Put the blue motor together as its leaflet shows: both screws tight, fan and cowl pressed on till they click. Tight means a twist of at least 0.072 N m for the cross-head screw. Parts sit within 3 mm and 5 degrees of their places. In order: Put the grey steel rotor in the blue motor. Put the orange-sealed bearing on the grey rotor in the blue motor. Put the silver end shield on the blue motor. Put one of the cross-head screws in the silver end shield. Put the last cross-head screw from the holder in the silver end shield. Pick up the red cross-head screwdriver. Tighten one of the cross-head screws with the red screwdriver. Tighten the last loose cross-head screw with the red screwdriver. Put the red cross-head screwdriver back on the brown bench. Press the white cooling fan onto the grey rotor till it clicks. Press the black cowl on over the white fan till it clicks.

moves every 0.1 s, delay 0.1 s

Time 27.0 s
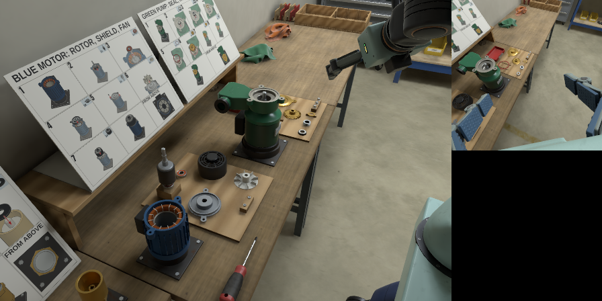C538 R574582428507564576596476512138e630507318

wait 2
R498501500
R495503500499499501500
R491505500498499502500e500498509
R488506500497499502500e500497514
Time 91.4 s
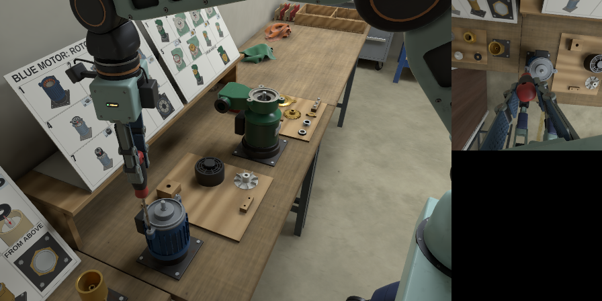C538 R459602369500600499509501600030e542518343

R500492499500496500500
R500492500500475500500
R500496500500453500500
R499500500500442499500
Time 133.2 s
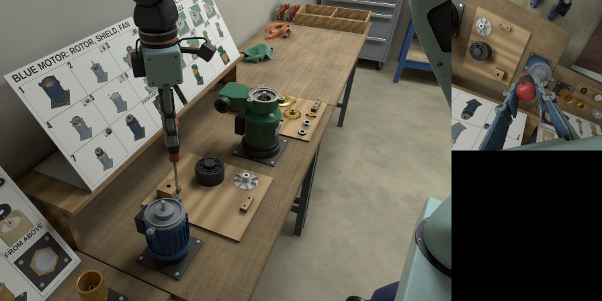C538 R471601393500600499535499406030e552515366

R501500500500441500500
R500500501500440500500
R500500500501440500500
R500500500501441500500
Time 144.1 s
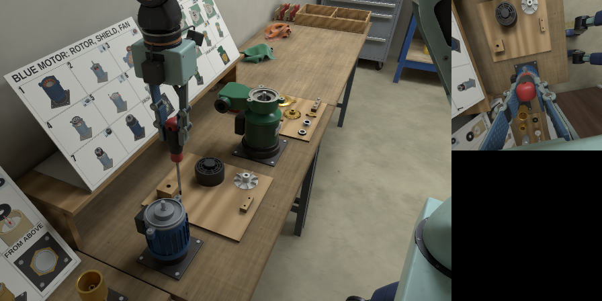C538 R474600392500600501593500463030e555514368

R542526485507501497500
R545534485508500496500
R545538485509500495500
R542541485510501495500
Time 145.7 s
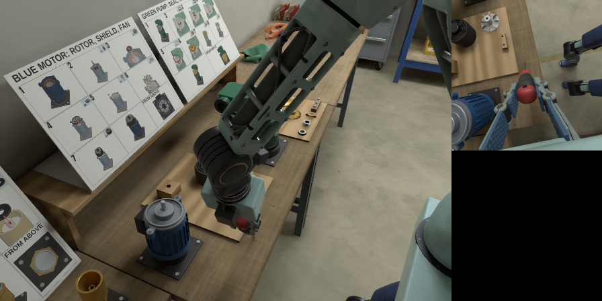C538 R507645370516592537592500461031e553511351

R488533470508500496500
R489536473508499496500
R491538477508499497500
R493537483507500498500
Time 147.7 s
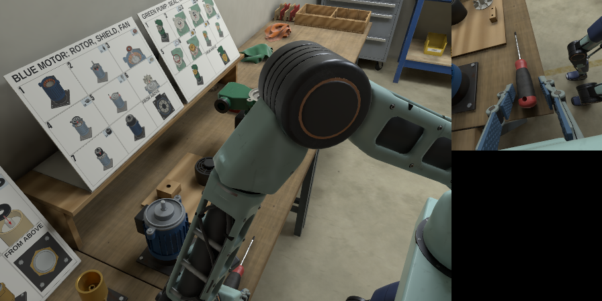C538 R500676352525577559592500461052e520545330

hold
hold
R500489502
R501479507500499500500
R504476522500497500500
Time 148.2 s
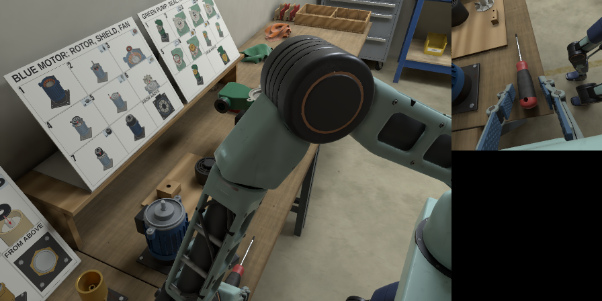C538 R501671353525577559592500462052e522541331

R506479537501495500500
R507484548501493499500
R508488553501492499492
R509491557501492500500
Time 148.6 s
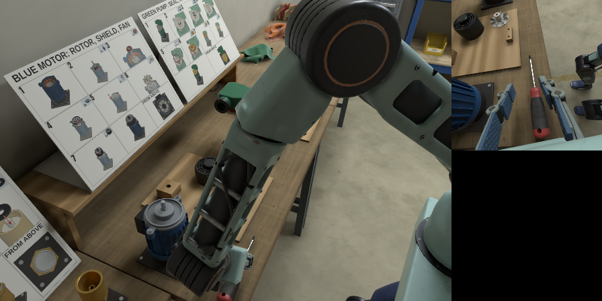C538 R503664370520576561595500469052e527533336

R509493556501491500500
R510495556502490500500
R510497556502490500500
R509499556501490500500
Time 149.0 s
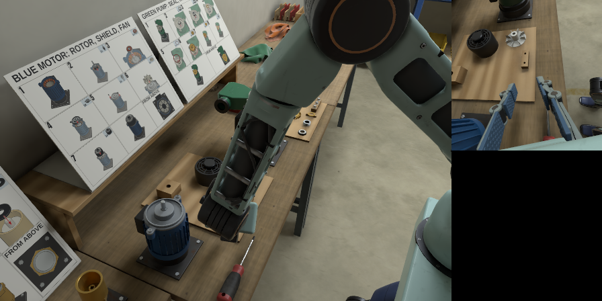C538 R507662394511575565599500483044e532528344

R509500557501490500500
R509502556502490500500e501502522
R509504556502491500500e499506524
R509508555501492500500
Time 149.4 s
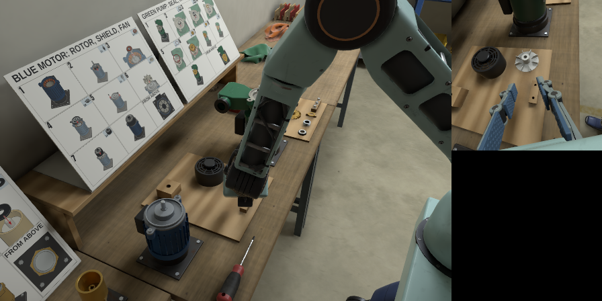C538 R511662419502574567600500497044e533527353

R509510552501493500500
R507511541501494500500
R504512528501496501500
R501508515
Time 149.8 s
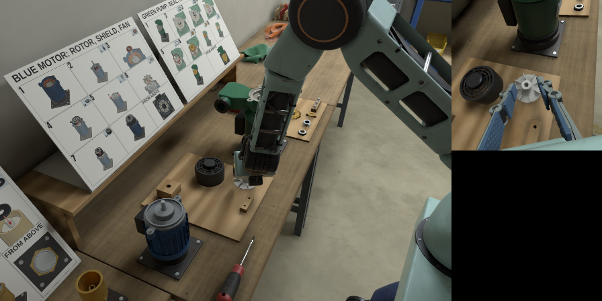C538 R514667439496574567600499507044e532532365

hold
hold
hold
R497504500
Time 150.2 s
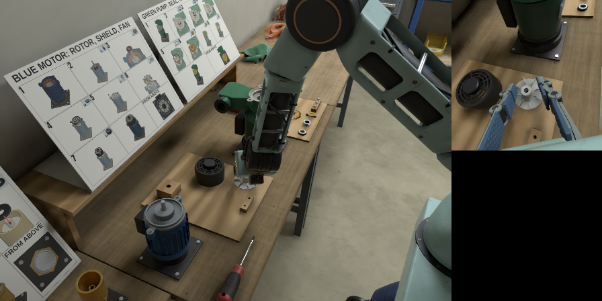C538 R515668441495574567600500508044e532534369

R495508501500500500460
R497506501500500500460
R499502500500500500460
R500500499500500500463
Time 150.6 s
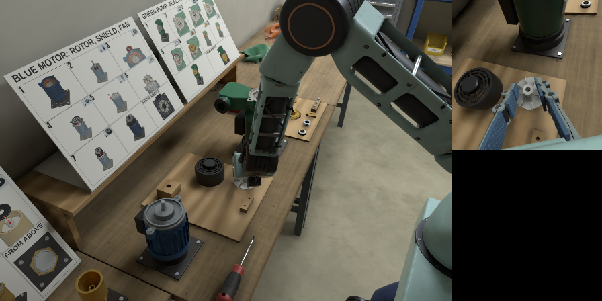C538 R513670442495574568600500508030e531536369

hold
R500500500
R500498499500499500500
R498489495500498500500
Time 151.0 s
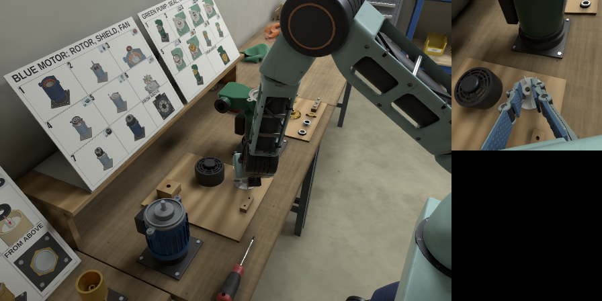C538 R513670441494574567600500508020e531535369

R494478489500495500500
R488469477500491500500
R483465466500486500500
R480465459500483500500
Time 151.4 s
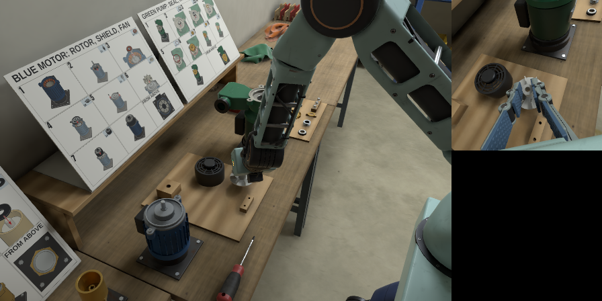C538 R509660434487574566598500519020e536528365

R479466457500481500500
R478467456500479500500
R477468455500478500500
R477470455500478500500
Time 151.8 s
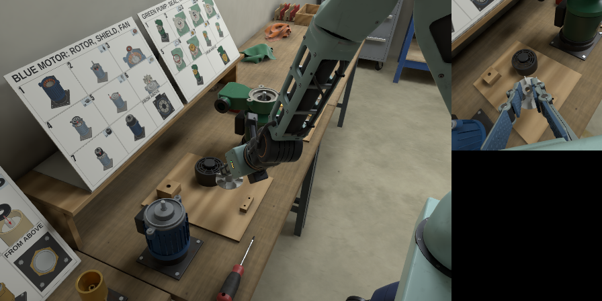C538 R500645415468573560588500547020e549514355

R476471454500478500500
R477472453499478500500
R476473452499479500500
R476475452500481500500
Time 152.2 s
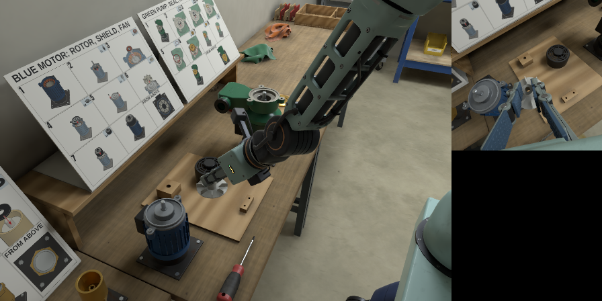C538 R490632395451574546568500573020e564505348

R476479452500483500500
R480488460500487500500
R485495470499492501500
R492499483499496501500
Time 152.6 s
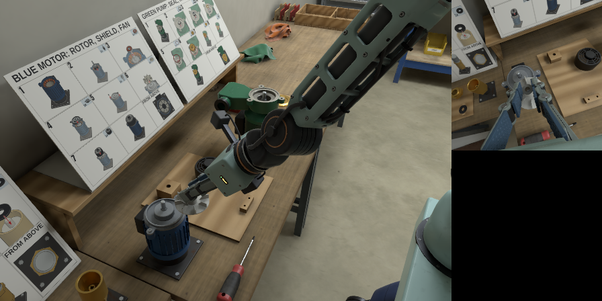C538 R481625376442574534550500586020e572502343

R497500495500498500500
hold
hold
R489500507
